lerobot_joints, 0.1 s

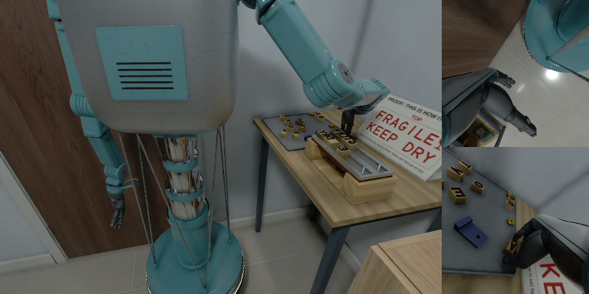R joints -29 32 45 78 73 -51 -50, 207 -622 828, 0 0 -100, 99 -14 0, 25, tips 15 19 124, 15 75 126, 6 43 74. L joints -9 4 -9 23 -6 -31 28, -74 279 542, -82 -3 -57, -54 -29 79, 96, tips 15 12 123, 21 -106 124, 4 -106 125. Torso joints 418. Base. Camera -648 -204 1268, 85 8 -52, 8 -100 -3
{"right_j1.pos": -28.5, "right_j2.pos": 31.7, "right_j3.pos": 45.4, "right_j4.pos": 78.1, "right_j5.pos": 72.7, "right_j6.pos": -51.4, "right_j7.pos": -50.0, "right_grip.pos": 26, "right_thumb_x.pos": 15.3, "right_thumb_y.pos": 18.8, "right_thumb_z.pos": 124.3, "right_index_x.pos": 15.2, "right_index_y.pos": 74.9, "right_index_z.pos": 125.8, "right_middle_x.pos": 6.1, "right_middle_y.pos": 43.5, "right_middle_z.pos": 74.1, "left_j1.pos": -9.1, "left_j2.pos": 4.5, "left_j3.pos": -8.9, "left_j4.pos": 23.1, "left_j5.pos": -6.3, "left_j6.pos": -30.9, "left_j7.pos": 28.3, "left_grip.pos": 100, "left_thumb_x.pos": 15.2, "left_thumb_y.pos": 12.0, "left_thumb_z.pos": 123.1, "left_index_x.pos": 21.2, "left_index_y.pos": -105.7, "left_index_z.pos": 124.2, "left_middle_x.pos": 4.1, "left_middle_y.pos": -106.2, "left_middle_z.pos": 125.3, "t1.pos": 418.2, "forward.pos": 0.0, "left.pos": 0.0, "turn_left.pos": 0.0}

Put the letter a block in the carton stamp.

{"right_j1.pos": -28.6, "right_j2.pos": 31.7, "right_j3.pos": 45.4, "right_j4.pos": 78.2, "right_j5.pos": 72.6, "right_j6.pos": -51.4, "right_j7.pos": -50.0, "right_grip.pos": 22, "right_thumb_x.pos": 15.3, "right_thumb_y.pos": 23.8, "right_thumb_z.pos": 124.3, "right_index_x.pos": 15.2, "right_index_y.pos": 67.9, "right_index_z.pos": 125.8, "right_middle_x.pos": 5.9, "right_middle_y.pos": 43.6, "right_middle_z.pos": 73.4, "left_j1.pos": -9.1, "left_j2.pos": 4.5, "left_j3.pos": -8.9, "left_j4.pos": 23.1, "left_j5.pos": -6.3, "left_j6.pos": -30.9, "left_j7.pos": 28.3, "left_grip.pos": 100, "left_thumb_x.pos": 15.2, "left_thumb_y.pos": 12.0, "left_thumb_z.pos": 123.1, "left_index_x.pos": 21.2, "left_index_y.pos": -105.6, "left_index_z.pos": 124.2, "left_middle_x.pos": 4.1, "left_middle_y.pos": -106.2, "left_middle_z.pos": 125.3, "t1.pos": 418.2, "forward.pos": 0.0, "left.pos": 0.0, "turn_left.pos": 0.0}
